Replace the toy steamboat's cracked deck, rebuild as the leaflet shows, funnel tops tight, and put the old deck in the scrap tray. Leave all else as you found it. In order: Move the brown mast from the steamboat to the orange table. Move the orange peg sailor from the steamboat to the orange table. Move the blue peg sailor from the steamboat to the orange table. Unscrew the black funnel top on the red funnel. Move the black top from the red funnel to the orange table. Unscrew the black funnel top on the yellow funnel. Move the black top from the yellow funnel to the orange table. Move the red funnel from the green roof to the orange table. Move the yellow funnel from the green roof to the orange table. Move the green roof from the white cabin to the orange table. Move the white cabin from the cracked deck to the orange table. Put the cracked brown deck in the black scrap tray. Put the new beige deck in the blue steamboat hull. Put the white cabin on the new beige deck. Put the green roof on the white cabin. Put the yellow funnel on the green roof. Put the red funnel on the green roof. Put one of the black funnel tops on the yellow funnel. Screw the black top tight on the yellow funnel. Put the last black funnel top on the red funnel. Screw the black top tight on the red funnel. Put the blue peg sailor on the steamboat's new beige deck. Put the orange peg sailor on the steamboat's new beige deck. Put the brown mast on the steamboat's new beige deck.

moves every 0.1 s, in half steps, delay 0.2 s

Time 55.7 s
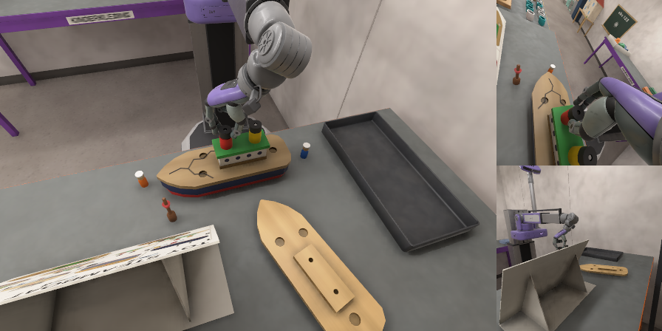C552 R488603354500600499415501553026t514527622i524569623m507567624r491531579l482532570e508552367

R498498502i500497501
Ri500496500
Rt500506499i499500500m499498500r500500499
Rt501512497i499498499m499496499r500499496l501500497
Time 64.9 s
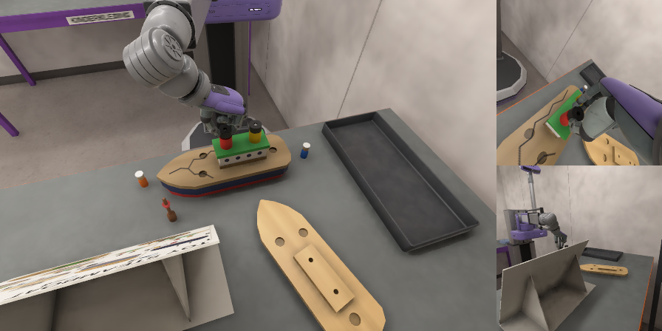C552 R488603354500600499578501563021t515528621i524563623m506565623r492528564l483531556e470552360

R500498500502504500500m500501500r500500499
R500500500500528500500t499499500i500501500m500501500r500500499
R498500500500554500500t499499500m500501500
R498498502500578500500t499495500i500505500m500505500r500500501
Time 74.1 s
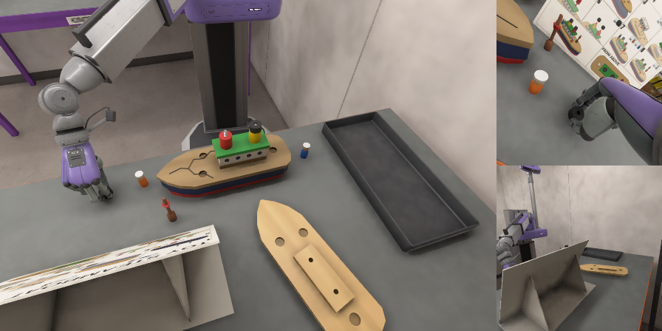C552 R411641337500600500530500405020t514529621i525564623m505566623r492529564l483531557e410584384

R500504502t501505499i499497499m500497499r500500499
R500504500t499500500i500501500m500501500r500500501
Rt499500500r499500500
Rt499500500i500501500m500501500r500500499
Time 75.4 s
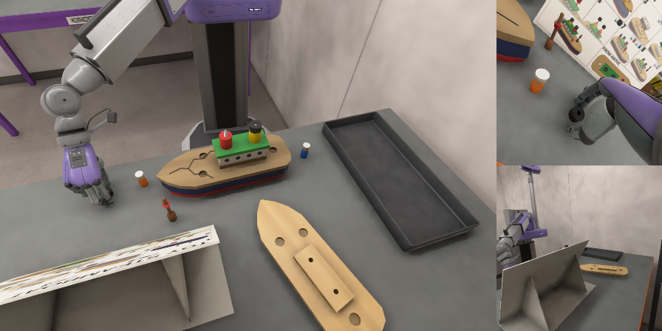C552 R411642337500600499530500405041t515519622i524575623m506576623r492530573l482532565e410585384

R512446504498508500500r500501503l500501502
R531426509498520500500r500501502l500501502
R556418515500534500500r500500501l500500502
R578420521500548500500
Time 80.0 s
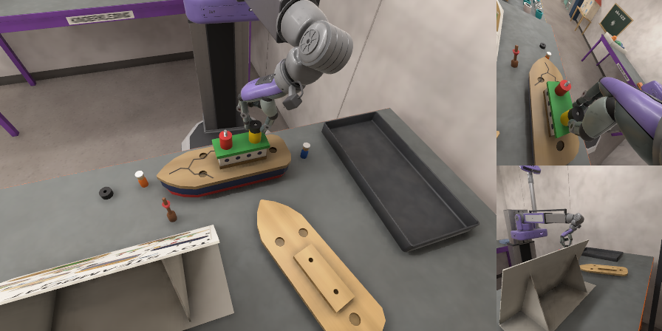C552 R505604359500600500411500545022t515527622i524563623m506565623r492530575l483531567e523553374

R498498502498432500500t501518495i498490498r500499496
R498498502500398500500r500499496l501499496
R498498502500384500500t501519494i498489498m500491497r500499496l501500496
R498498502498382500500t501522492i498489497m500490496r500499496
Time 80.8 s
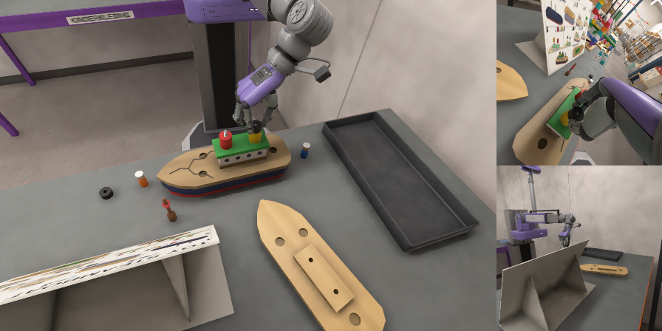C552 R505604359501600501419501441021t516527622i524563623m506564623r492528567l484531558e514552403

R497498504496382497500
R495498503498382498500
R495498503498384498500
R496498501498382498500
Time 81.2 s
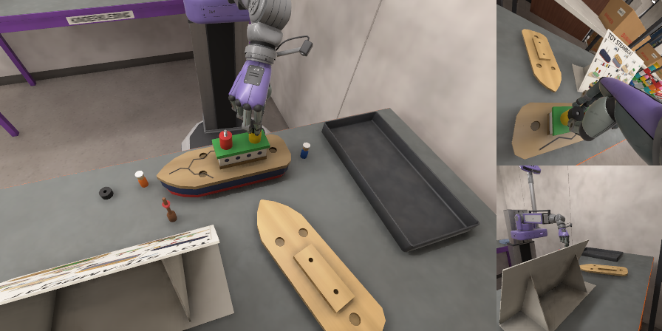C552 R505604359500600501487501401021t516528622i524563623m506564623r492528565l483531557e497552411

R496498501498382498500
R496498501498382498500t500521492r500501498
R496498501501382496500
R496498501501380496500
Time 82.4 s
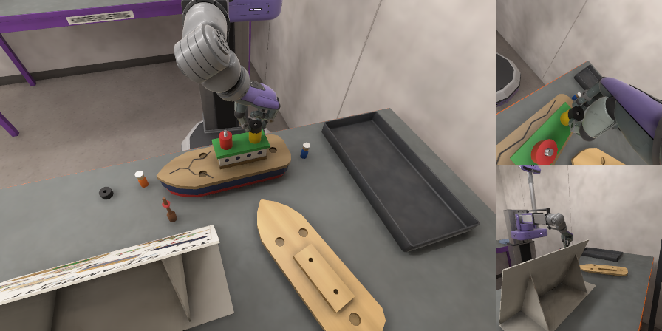C552 R505604359501600499575500566021t514528622i524563623m506565623r492529564l483531557e486553363

R498498500502504500500i500501500r500500499
R498498502500528500500t499499500m500501500r500500499
R498500502500554500500i500501500m500501500
R498498502500582500500t500495500i499505500m500505500r500500501
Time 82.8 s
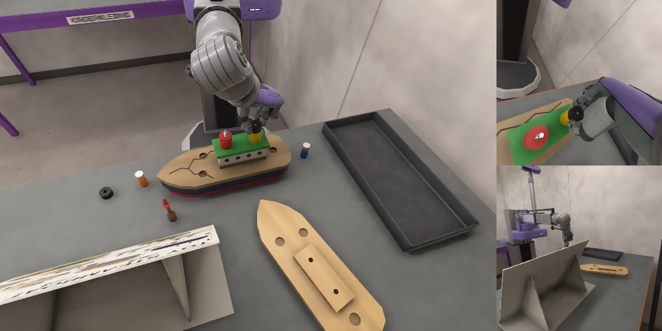C552 R505604359501600500567500574025t515526622i524566623m506566623r493528565l483531557e486553362

R498498502500602500500t500494499i499513499m500508499r499501506l500499505
R498498502500616500500t500496500i499513499l499500508
R498498502500620500500i500505499m501503500r499500506l499500506
R498496502498620498500i500498500r499502507l499502509
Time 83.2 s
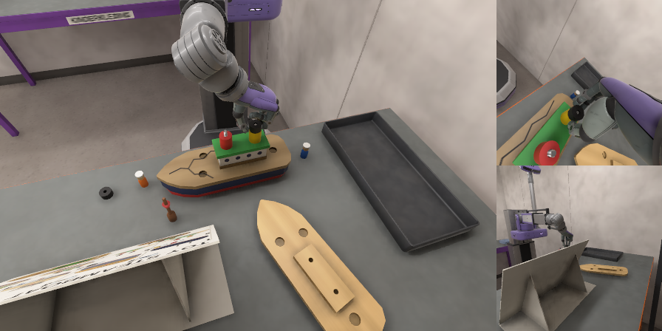C552 R505604359499600500597500525037t514522622i523574624m506573623r492529568l483530559e478553376

R499498504498622500500r500502506
R499498504498622500500t501501500i500497500r500502505
R499498504498622500500r500501502
R500496502496620501500l501501502
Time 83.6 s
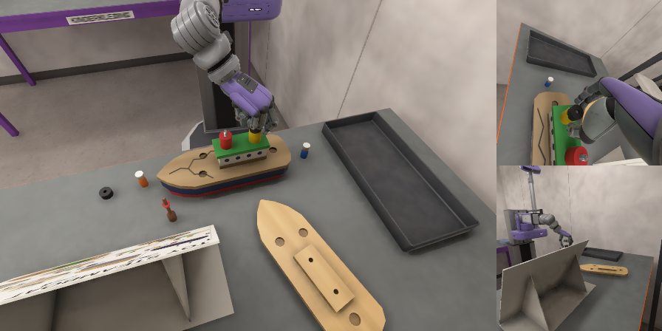C552 R505604359500600502584501445038t514521622i523574623m507574623r492531577l482531569e480553398

R500496502498616502500
R502496502498616502500
R502498500498618502500
R500498500497620504500
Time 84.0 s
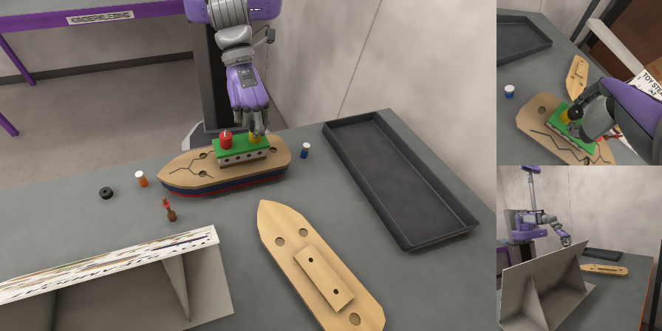C552 R505604359501600502517502402037t515522622i523573623m507574623r491532578l482532570e494552411

R498498500499620504500
R500496500499622504500
R500496500499622504500
R500498500501622504500t500503500i500498500m500496500
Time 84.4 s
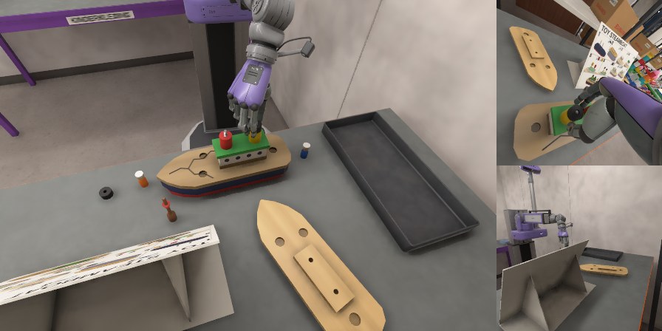C552 R505604359502600501440502420037t515522622i524573623m507574623r491532578l482532570e512552406

R498498500502620502500t500505500i500496500m500494500
R498498500502620502500
R498498500504622501500t500505500i500496500m500494500
R498496500504600501500t500499500i500496500m500494500
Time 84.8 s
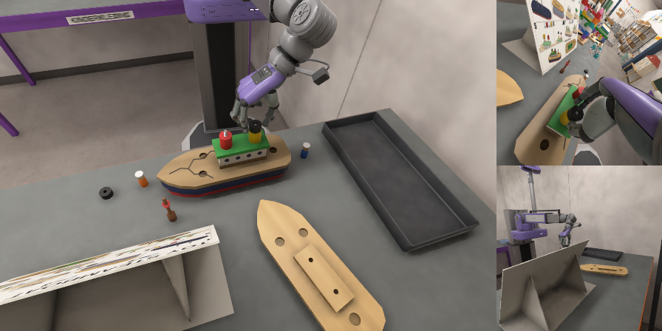C552 R505604359501600499400501491031t515525622i524571623m507570623r491532578l482532570e523552387

R498496500504556501500t500499500i500496500m500494500
Ri500496500m500499499
R500498502502504500500i500496500
R500498502i500496500
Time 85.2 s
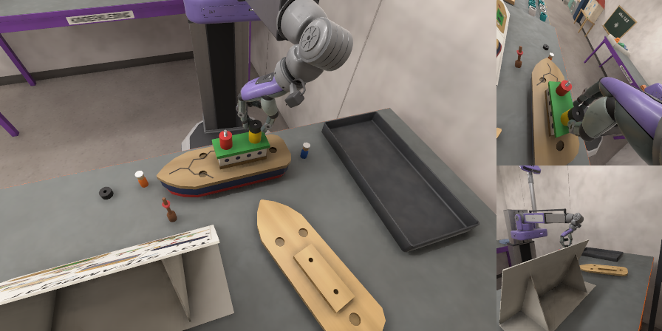C552 R505604359500600499411501545026t515525622i524566623m507566624r491532578l482532570e523552374

Rt500506499i500498500m499494499
R498498502500498500500t501513496i499495498m499491497r500499496l501500497
R500498502500468500500t502518495i499492498m499489497l501499496
R500498502500424500500t501512496i499494498m500492497r500499496l502499496
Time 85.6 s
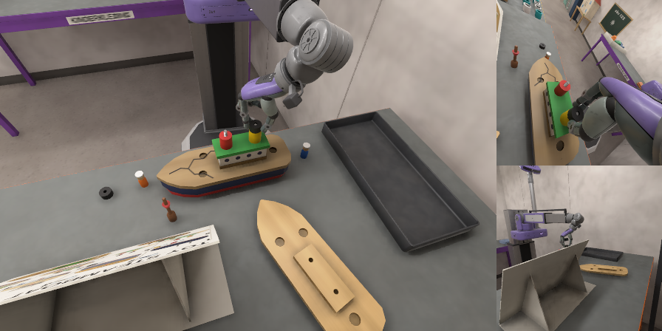C552 R505604359500600500411500545024t515526622i524565623m506565623r491532578l482532570e523553374

R498498502500392500500t501510497m500493498r500499496l502499496
R498498502498384500500t500511497m500492498r500499496l501499496
R498498502498382500500t500513496i499493498m500492497r500499496l501499496
R500498502498382500500r500499496l501499496
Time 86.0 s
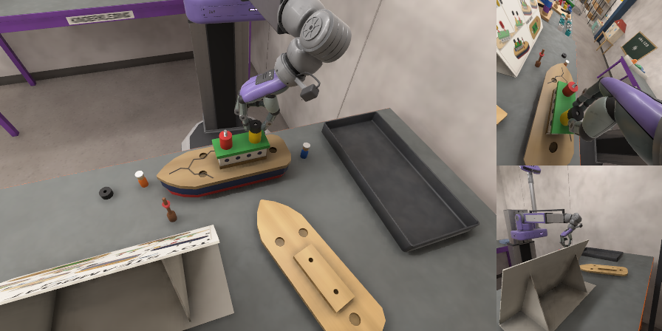C552 R505604359501600501400501494022t516527622i524565623m506564623r492530574l483531565e522552390

R500498502498380500500i499493499r500499496l501500497
R500498502498380500500r500499496l501500497
R499498504498380498500r500499496
R497498504498380498500
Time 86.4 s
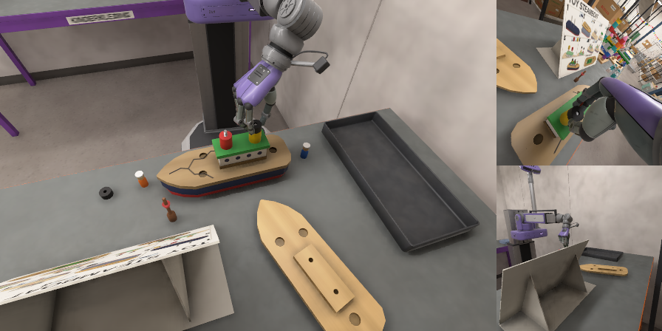C552 R505604359500600501435501424022t516528622i524565623m506564623r492529569l484530560e510552407

R497498504496382497500t499511497r500500496l500501499
R497498504496384497500
R498498502498382498500
R498498502498382498500
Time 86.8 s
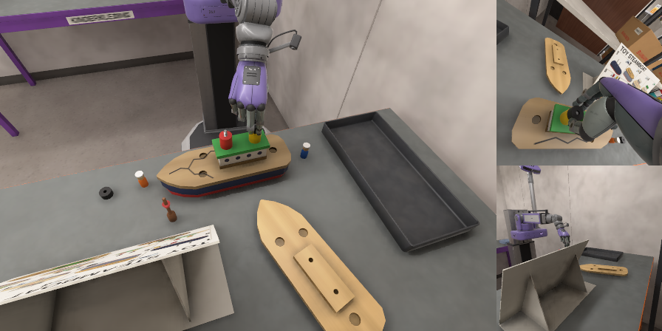C552 R505604359499600501511501401022t516528621i524565623m506565623r492528566l484530558e492552410

R498498502498380498500m500491497r500500497
R498498502501380496500
R498498502501380496500
R498498502500380498500
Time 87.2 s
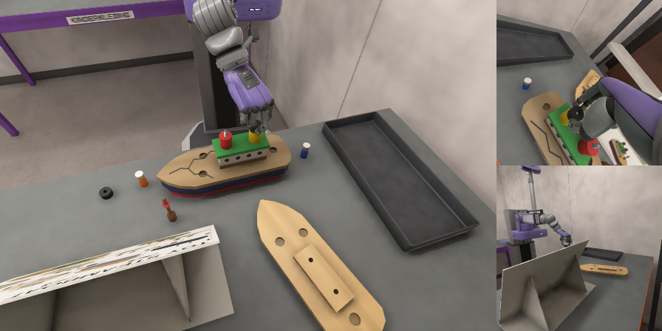C552 R505603359499600500579501439022t515528622i524565623m506565623r492529565l483531557e479552396

R496498501502382498500
R496498501502382500500
R496498501502382500500
R496498501502382500500t500510497i499494498m500492497l501500500
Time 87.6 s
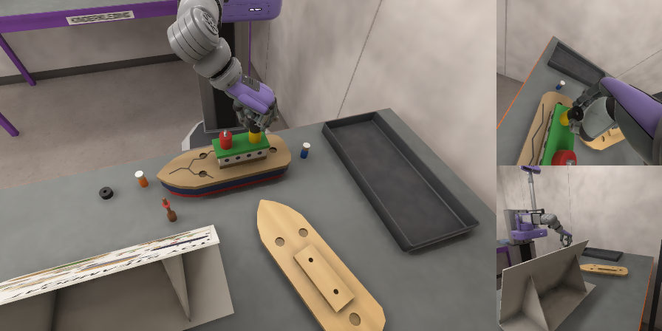C552 R505603359500600499599500516022t515528622i524565623m506564623r492529564l483531557e479552374

R496498501502410500500t500505499i499497500m500497499r500500499l501500500
R496498501502452500500t501500500i500501500m500501500r500500501l500500501
R498498502502488500500t500499500r500500501l500500501
R498498502502508500500t500499500i500501500r499500500
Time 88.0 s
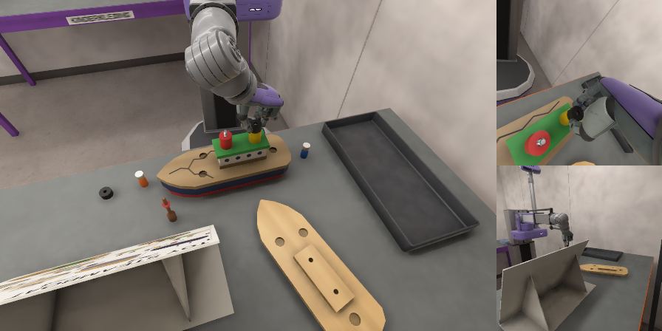C552 R505603359501600499566500575023t515528622i524566623m506565623r493529564l484531556e487552361

R498498502502532500500t500499500m500501500r500500499
R498498502500560500500t500498500i500502500m500502500
R498498502500586500500t500495500i500507499m500507499r500500501l500500502
R497498504500606500500t500494500m500508499r500500503
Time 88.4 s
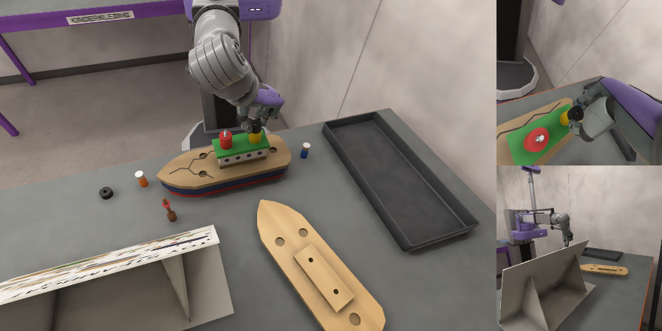C552 R505603359500600500574500567026t515526622i524567623m506567623r492528565l483531557e484552364

R497498504500618500500t500496500m500505499r499502509l500501509
R497498504498622500500t500499500m500502500l500500506
R498498502498622500500r499501505l499501509
R500498502498620500500r500501503l499501506
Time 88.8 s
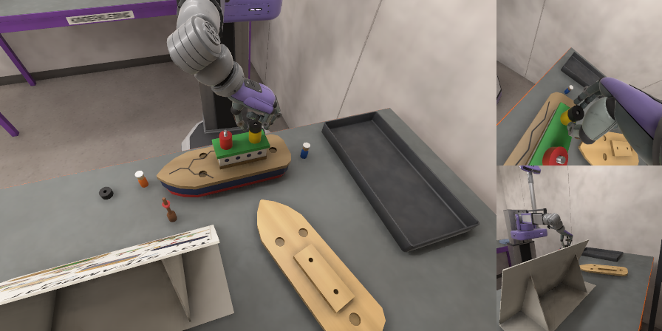C552 R505603359499600501600501500038t515521622i524574623m506574622r492529571l483531562e477552383

R500498502498620500500r500501503l500501506
R499498504496622499500r500501503l500501502
R499496504496620501500l500501502
R502496502496618501500
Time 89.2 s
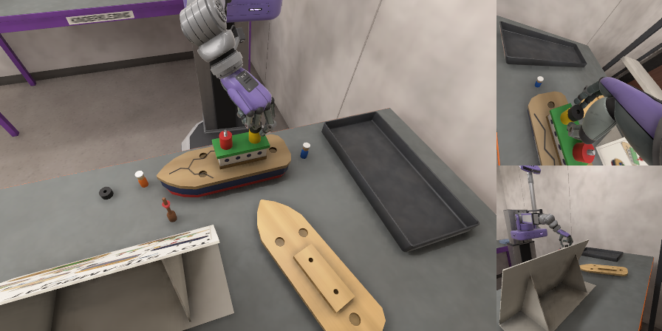C552 R505604359500600502568502426038t515521622i524574622m506574623r492531577l482532569e483552403

R502496500498616502500
R502496500498618502500
R500496500498620502500
R500496500497622504500
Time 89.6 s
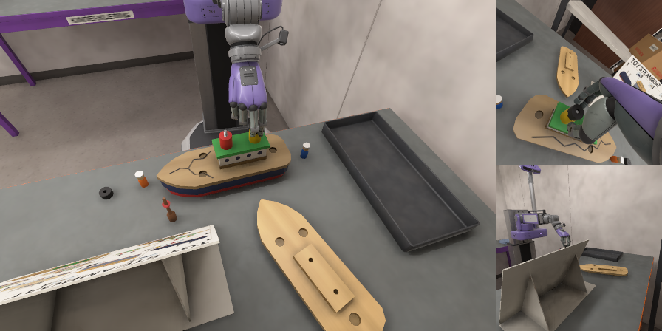C552 R505604360501600502493502400038t515521622i524574622m506574623r492531578l482532570e499552411

R498498498499622504500
R498498498501622504500i499502500
R498498500502622502500t500504500i499498500m500497500
R500498502502622502500t500505500m500495500
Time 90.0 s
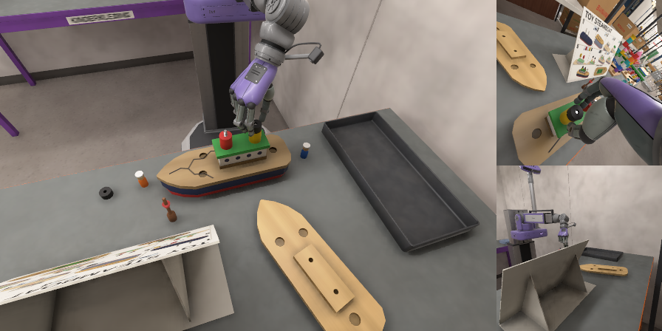C552 R505603359502600500422501438038t515521622i524574622m506574623r492531578l482532570e516552401

R500498502502622502500
R500498500504620503500t500504500i500497500m500495500
R498496500504592501500t500504500m500495500
R498496500504548501500t501499500m500495500
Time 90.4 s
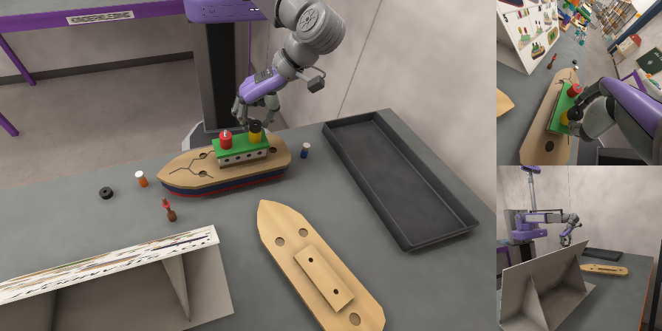C552 R505604359501600499401501516030t515526622i523572622m506570623r492531578l482532570e524552380

R498496502502514500500i500498500m500495500
Rm500501500
R498498502t500499500m500501500
Ri500498500
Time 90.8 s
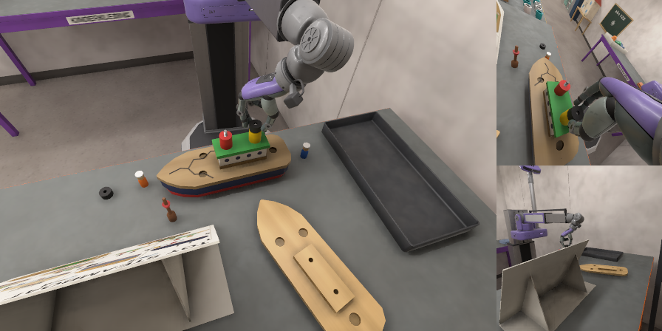C552 R505603359500600500411500545028t515525622i523569622m506566623r492531578l482532570e523552374

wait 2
Ri500498500
hold
Ri500498500
Ri500497500
Rt500501500i500501501m500498500
R498498502500494500500t500507499i500499500m500496499r500500499l501500500
R498498502500456500500t501512497i500497499m500493498r500499496l501499496
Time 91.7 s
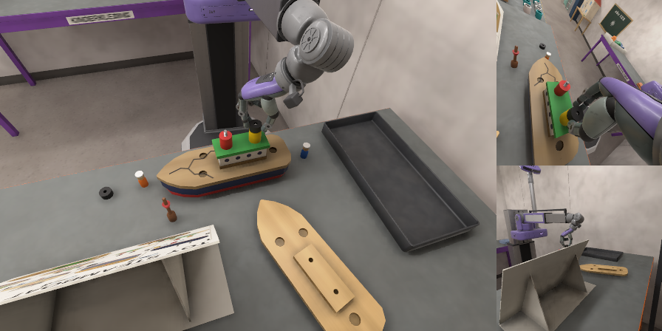C552 R505603359500600500411500545027t515525622i523566623m506567623r492531578l482532570e523552374

R498498502498414500500t501512497l502499496
R497498504498388500500i499497499m500494498r500499496
R497498504498382500500t500512496i499496499m500493497r500499496l502500496
R498498502498382500500r500499496l501499496
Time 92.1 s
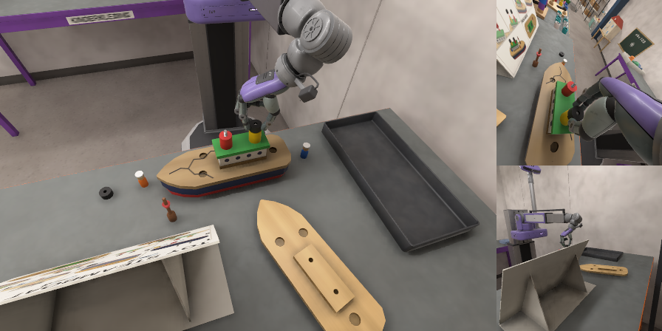C552 R505603359501600500400501499022t517528622i524565622m506565623r492530575l483531566e523552387

R498498502498382500500t498513496i500495499m499492497r500499496
R496498501498380500500r500499496l501499496
R496498501498380500500
R495498503498382500500r500499496l501500497
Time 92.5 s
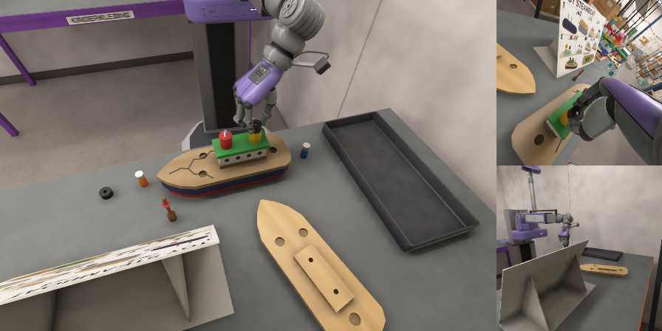C552 R505603359500600501432501427022t517528621i524565622m506565623r492529571l483530562e512552405

R495498503496380497500r500499496l500500498
R496498501496382497500
R496498501498382498500t497511496r500500496l500501499
R496498501498382498500
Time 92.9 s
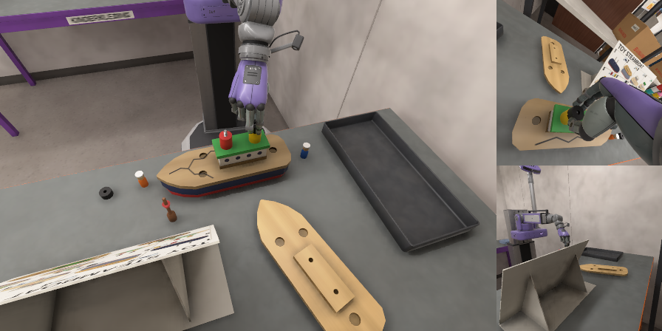C552 R505603359500600501507501400021t517529621i524565623m506565623r492528567l483530558e495552411

R496498499499382496500
R496498499499380496500
R496496499500382498500
R496498499500380498500t498511497r500501498
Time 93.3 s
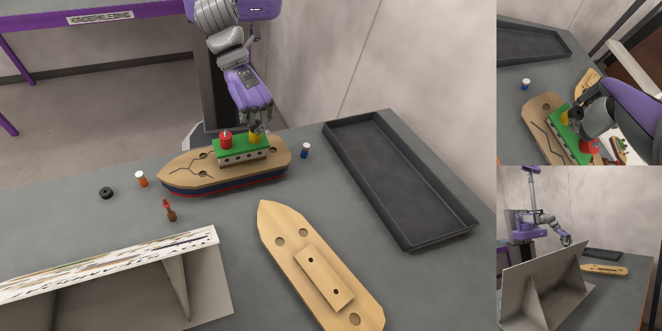C552 R505603359499600500577501436021t516529621i524565623m506565623r492528565l483531557e480552399

R498498500500382498500
R498498500502380498500
R498498500502382498500
R498498500502382498500
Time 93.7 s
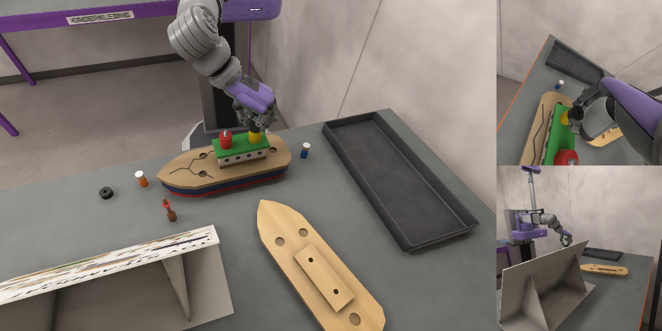C552 R505603359500600499599501512022t516528621i524565622m506565623r492529565l483531557e478552378

R498498500502388500500t498509498i499496500m500494498l501500500
R500496500502422500500t499503499i500499500m500498499r500500499l501500500
R500496500502464500500t500499500i500501500m500501500r500500501l500500501
R500498500502494500500r499500500l500500501
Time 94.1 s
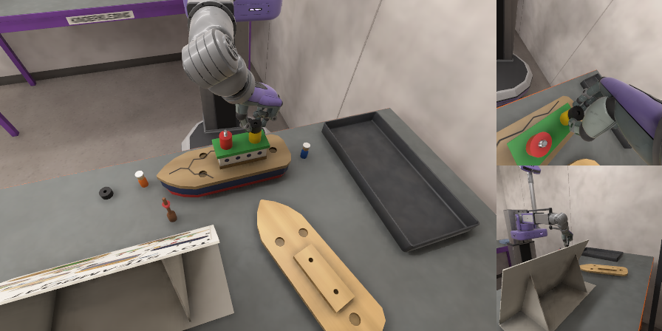C552 R505603359500600499567500574022t515528622i524565623m506566623r493529564l483531557e487552362

R498498500502514500500t500499500i500501500m500501500r499500500
R498498500500540500500i500501500m500501500r500500499
R498498502500568500500t500497500i500503500m500503500
R498498502500594500500t499495500i500506500m500507500r500500503l500500503
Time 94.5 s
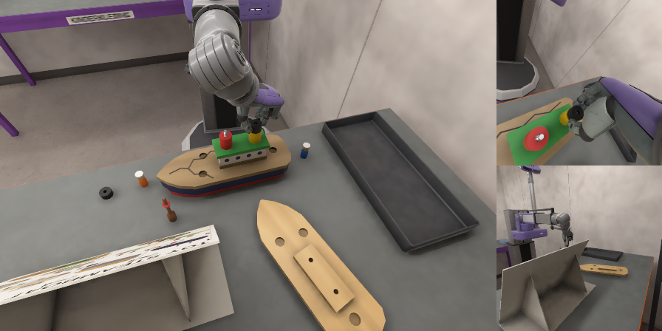C552 R505603359500600500573500568026t516527622i524567623m506568623r492529565l483531557e485552362

R498498502500610500500i499507499r500499505l500500504
R499498504500618500500i500505500m501504500r499502509l500500509
R499498504498622500500i500501500r499502507l500500505
R497498504498622500500r499501503l500500506
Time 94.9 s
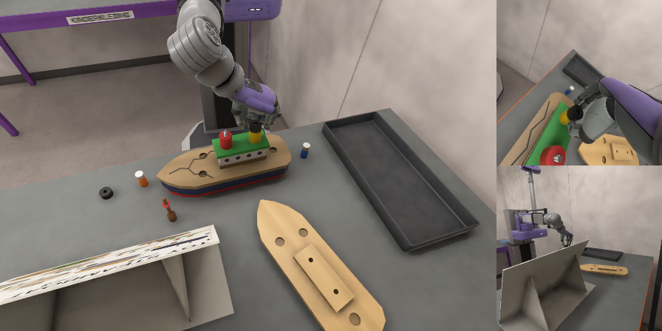C552 R505603359499600501600501505037t515522622i524574622m506574623r492529570l483531561e477552378

R497498504498620500500r500501503l500500504
R497498504498620500500r500501503l500500504
R500498502496622499500r500501503
R500498502496620501500l500501502
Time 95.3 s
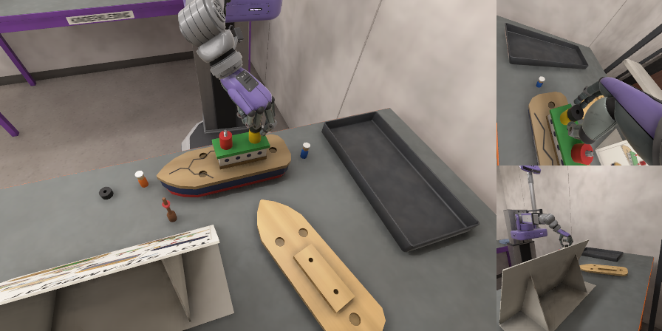C552 R505603359500600502570501429037t515522622i524573623m507574623r492531576l483531567e481552400

R502498502498620502500
R502498502498620502500l500501501
R500498500497620504500l500501501
R500498500499622504500l500501502
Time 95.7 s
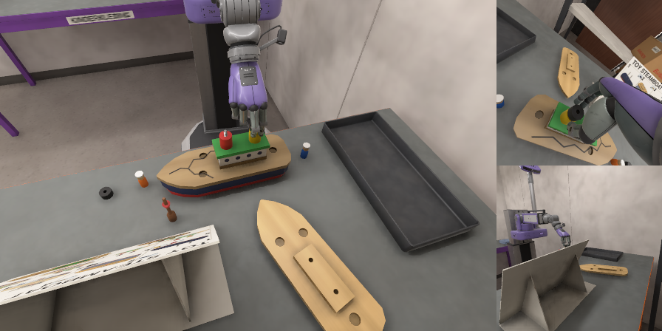C552 R505603359502600502495502400037t515522622i524573623m507574623r492531578l482531569e496552411

R498496500499622504500
R498496500499622504500
R498498500501620504500t500501500m500497499
R500498500502620502500t500504500i500496500m500494499
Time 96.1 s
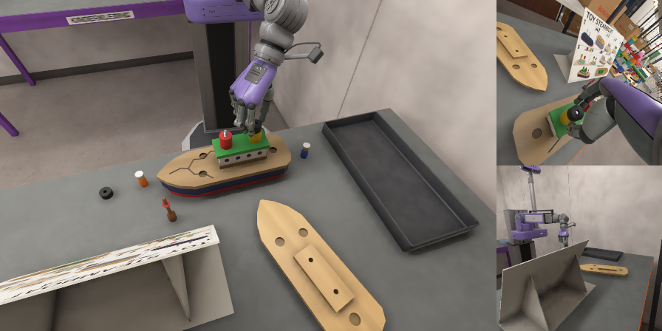C552 R505603359502600500423501436037t515522622i524573623m507574623r492531578l482532570e514552404

R500498500502622502500m500494500
R498498500504624503500t500504500i500496500
R498498500504614503500t500503500i500496500m500496500
R498496500504574501500t500503500i500496500m500495500
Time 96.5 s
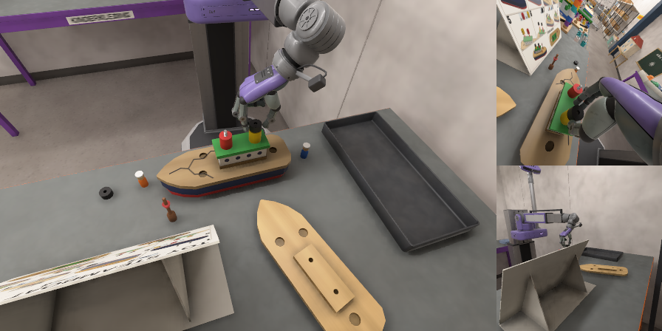C552 R505603359501600499401501514028t515525622i524569623m507568623r492531578l482532570e524552383

R498496502504532501500t500503500i500496500m500499500
Rt500504500i500496500
Rt501500500i500498500m500498499
Rt501505499i499498500m499495499r500500499l500500499
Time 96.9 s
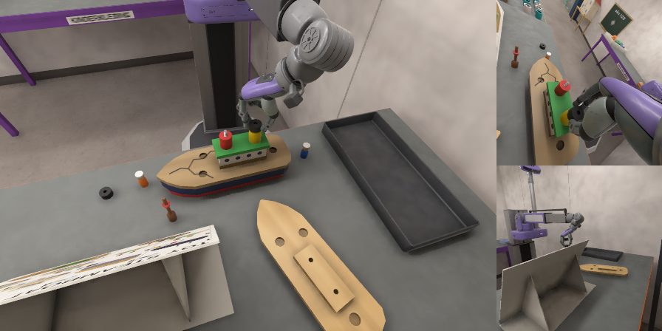C552 R505603359500600500411500546025t515527622i524566623m507567623r492531578l482532570e523552373

Rt501511497i499496499m499493498r500499496l501499497
R498500502500492500500t501515495i499494498m499492497l502499496
R498500502498454500500i499494498r500499496
R498498502498414500500t502515496i499493499m500493498r500499496l502500496
R497498504498390500500t501514496i499492499r500499496l501499496
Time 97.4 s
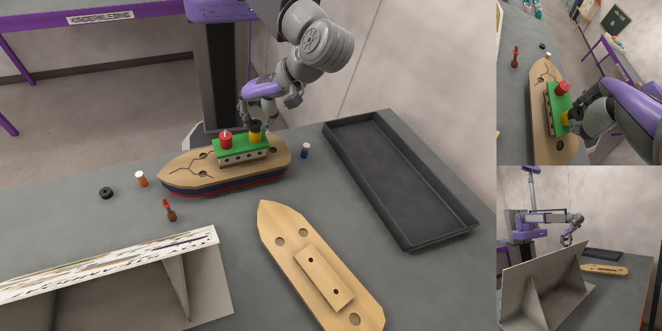C552 R505603359500600500409500541022t515528622i524565623m506565623r492531575l483531567e524552376

R498498502500382500500r500499496l501499496
R498498502500382500500r500499496l501499496
R498498502498382500500r500499496
R498498502496382499500r500499496l500500497
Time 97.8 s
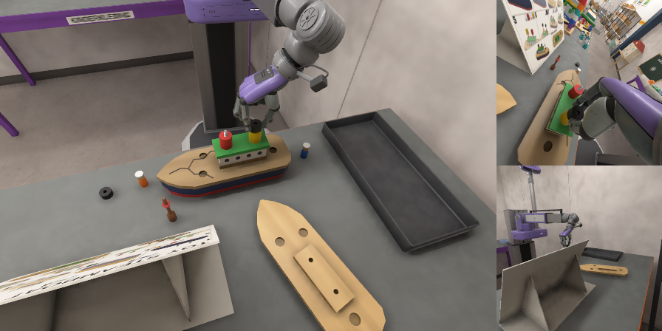C552 R505603359500600501405501469022t515528622i524565623m506564623r492530572l484530562e520552397

R497498504498382498500r500499496
R497500504498380498500
R498500502498382498500t500514496r500500496l500501499
R496498501496382497500
